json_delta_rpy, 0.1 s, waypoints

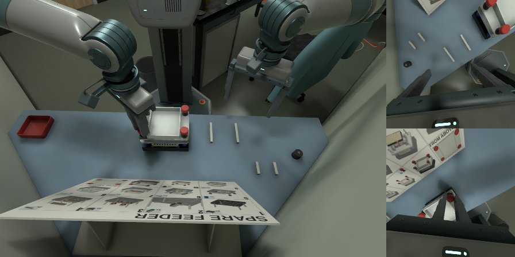R 611 -22 113, 0 1 -100, -67 -74 -1, 23. L 521 296 128, 0 0 -100, -46 -89 0, 128. Base. Camera 921 121 578, -56 1 -83, -1 100 2

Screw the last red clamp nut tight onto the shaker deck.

{"right": {"position": {"x": 0.1, "y": -1.1, "z": 0.3}, "rotation": {"roll": -0.6, "pitch": 0.3, "yaw": -60.9}, "grip": 0.00}, "left": {"position": {"x": 0.2, "y": -0.2, "z": -0.3}, "rotation": {"roll": 0.1, "pitch": 0.0, "yaw": -0.3}}, "base": {"forward": 0.6, "left": 0.4, "turn_left": 0.0}}
